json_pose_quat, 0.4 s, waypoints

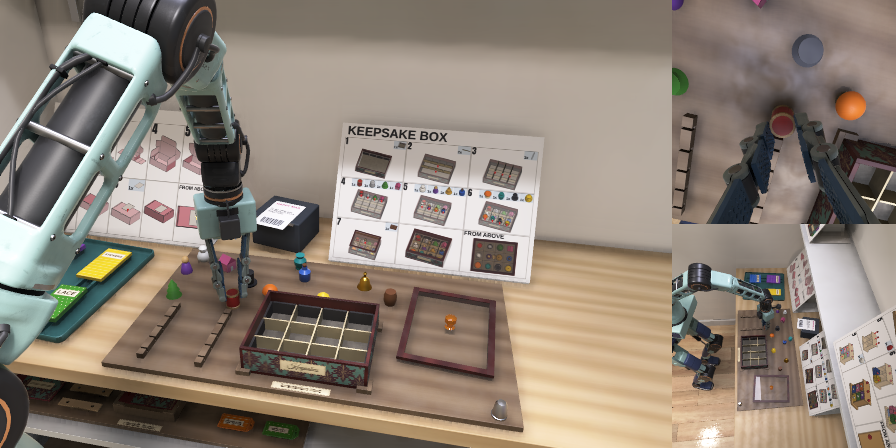R 548 70 58, 0 1 -100, 66 -75 0, 25. Base. Camera -121 -385 626, 82 31 -48, 36 -93 2
{"arm": {"position": [0.548, 0.070, 0.058], "rotation": [0.003, -0.937, -0.350, 0.000], "gripper": 0.025}, "base": [0.000, 0.000, 0.000]}

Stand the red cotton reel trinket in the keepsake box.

{"arm": {"position": [0.548, 0.066, 0.107], "rotation": [-0.001, -0.930, -0.367, 0.002], "gripper": 0.019}}
